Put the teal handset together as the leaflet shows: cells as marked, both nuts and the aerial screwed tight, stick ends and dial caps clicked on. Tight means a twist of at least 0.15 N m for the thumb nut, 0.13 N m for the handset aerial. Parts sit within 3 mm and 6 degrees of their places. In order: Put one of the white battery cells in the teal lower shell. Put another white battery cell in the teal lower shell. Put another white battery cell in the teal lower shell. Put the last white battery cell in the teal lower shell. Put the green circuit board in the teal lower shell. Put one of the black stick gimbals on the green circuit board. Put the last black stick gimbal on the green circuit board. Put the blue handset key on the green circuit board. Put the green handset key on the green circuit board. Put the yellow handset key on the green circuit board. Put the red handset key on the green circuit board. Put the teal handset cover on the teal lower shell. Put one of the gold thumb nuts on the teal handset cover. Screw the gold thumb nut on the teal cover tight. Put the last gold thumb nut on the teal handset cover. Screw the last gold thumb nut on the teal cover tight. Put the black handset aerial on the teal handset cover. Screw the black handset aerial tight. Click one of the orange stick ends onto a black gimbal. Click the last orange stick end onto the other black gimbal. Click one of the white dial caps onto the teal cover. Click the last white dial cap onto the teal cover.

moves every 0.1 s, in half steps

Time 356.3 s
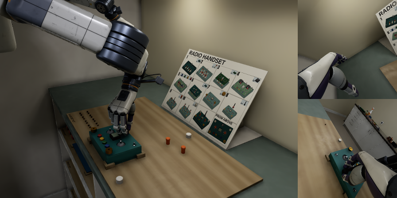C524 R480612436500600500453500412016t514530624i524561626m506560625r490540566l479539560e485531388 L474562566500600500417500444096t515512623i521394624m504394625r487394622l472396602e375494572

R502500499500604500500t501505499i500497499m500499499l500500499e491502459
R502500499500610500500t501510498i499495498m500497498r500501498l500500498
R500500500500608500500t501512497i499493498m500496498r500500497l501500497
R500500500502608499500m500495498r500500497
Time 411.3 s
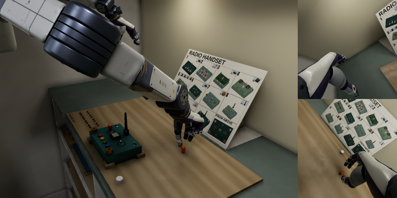C524 R529615424500600500565500576031t515524624i524570625m506570625r490540566l479539559e473520350 L475562566500600500417500444096t515512623i521394624m504394625r487394622l472396602e375494572

hold
hold
hold
R498516499t500504500i500495500m500496500
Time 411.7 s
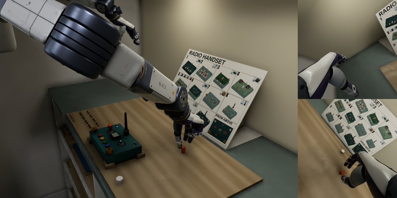C524 R529616423500600500565500576031t515524624i524570625m506570625r490540566l479539559e473521351 L475562566500600500417500444096t515512623i521394624m504394625r487394622l472396602e375494572

R496528499
R494534500t500504500i500495500m500496500
R498524501t500504500i500495500m500496500
R500514500i500495500m500496500
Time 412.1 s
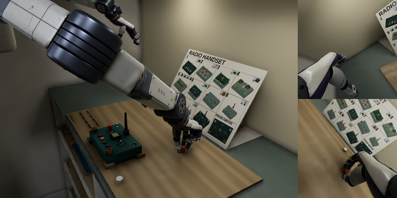C524 R528621423500600500565500576020t515529624i524563625m506564625r490540566l479539559e473523352 L475562566500600500417500444096t515512623i521394624m504394625r487394622l472396602e375494572

Rt500503500i500495500m500495500
Rt500503500i500495500m500495500
Rt500504500i500495500m500495500
R500500500t500504500i500495500m500495500
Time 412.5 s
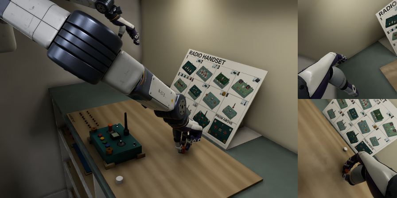C524 R528621423500600500565500576010t515532624i524557626m506558625r490540566l479539559e473524352 L474562566500600500417500444096t515512623i521394624m504394625r487394622l472396602e375494572

Rt500504500i500495500m500495500
Rt500501500i500498500m500499500
Rt501505499i499498499m500498499
Rt501510497i498496498m500497498r500500497l500500498
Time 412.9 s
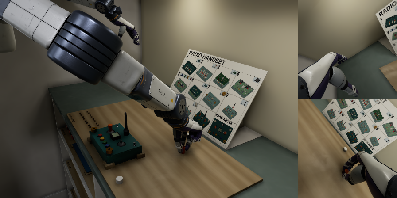C524 R528621423500600500565500576008t515533625i524555626m506557626r490540566l479539559e473524352 L474562566500600500417500444096t515512623i521394624m504394625r487394622l472396602e375494572

Rt501512496i498495498m500495497l501500497
Rt501509497i499496498m500496498r500500497
R498490501t501506498r500500497l501501497
R498472501r500500497
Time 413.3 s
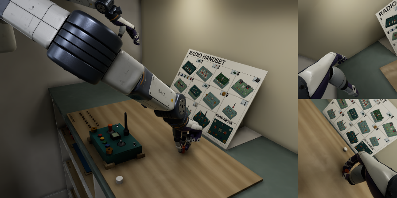C524 R528621423500600500565500576007t515534624i524555625m507557625r490540562l480539556e473524352 L475562566500600500417500444096t515512623i521394624m504394625r487394622l472396602e375494572

R481446499i499497499r500500497l500500498
R449420498t501507498m499497498r500500497l500500498
R410414496
R374424496502500499500t501508498i499496499m500496498r500501498l500501498
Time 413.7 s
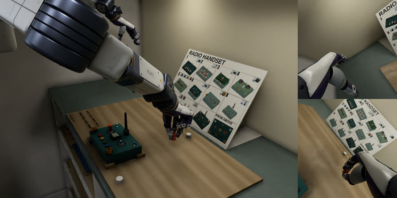C524 R520608423500600500565500576007t515534624i523555625m506557625r491540559l479539553e469516344 L475562566500600500417500444096t515512623i521394624m504394625r487394622l472396602e375494572

R351452496t501509497
R339478496504500501500t501510497i499495498m500495498
R349498497r499501499l500501499
R372510497
